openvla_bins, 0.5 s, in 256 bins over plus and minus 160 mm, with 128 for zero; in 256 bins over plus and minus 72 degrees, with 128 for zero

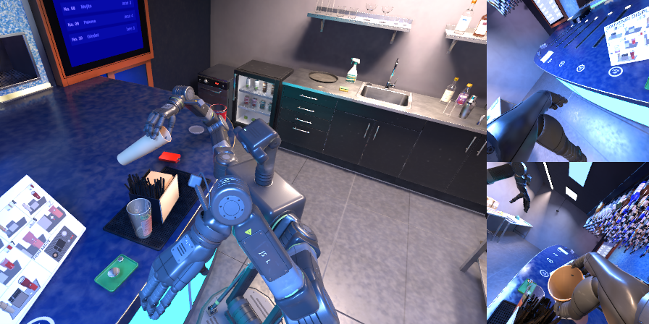R -316 -97 1079, -24 97 3, -32 -5 -95, 66, tips 15 9 124, 21 93 128, 4 85 126, -12 87 122, -28 89 109. L -129 242 553, -7 80 59, 83 -29 48, 96, tips 15 12 123, 21 -106 124, 4 -106 125, -13 -107 122, -28 -104 102. Base. Camera 948, 7 -80 -59

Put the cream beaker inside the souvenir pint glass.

142 142 52 126 132 105 134 128 128 128 128 128 128 128 128 128 128 128 128 128 128 128 128 128 128 128 128 128 255 128 128 128 128 128 128 128 128 128 128 128 128 128 128 128 128 128 128
